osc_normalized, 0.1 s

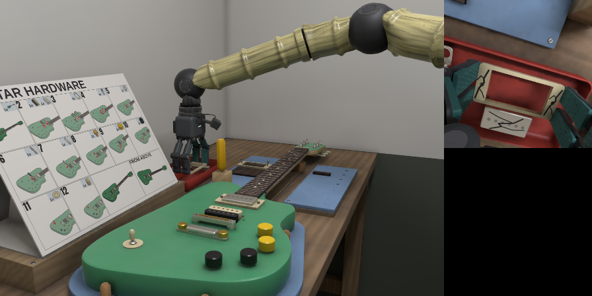R 938 -512 35, 0 0 -100, 11 99 0, 98. Base. Camera 469 568 379, 32 -92 -24, -94 -33 0

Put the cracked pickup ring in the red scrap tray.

[-0.001, -0.008, -0.055, 0.000, 0.000, 0.000, -0.62, 0.000, 0.000, 0.000]
